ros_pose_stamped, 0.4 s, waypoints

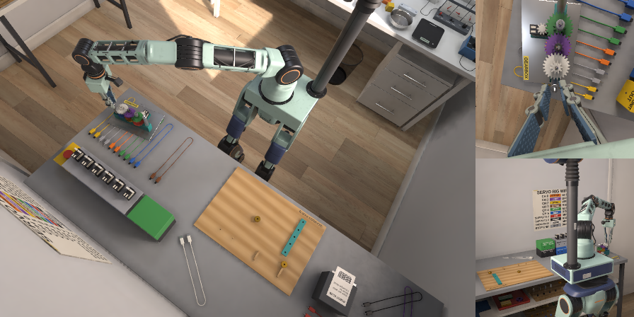R 442 -543 127, 0 0 -100, 85 53 0, 21. Base. Camera 781 187 1173, -39 -14 -91, -56 82 11
pose: {position: {x: 0.4425, y: -0.5433, z: 0.1272}, orientation: {x: -0.485, y: -0.874, z: 0.000, w: 0.001}}
gripper: {position: 0.0205}
base: {forward: 0.0000, left: 0.0000, turn_left: 0.000}

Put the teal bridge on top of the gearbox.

pose: {position: {x: 0.4428, y: -0.5412, z: 0.1444}, orientation: {x: -0.485, y: -0.874, z: 0.000, w: 0.001}}
base: {forward: -0.0001, left: 0.0001, turn_left: 0.000}
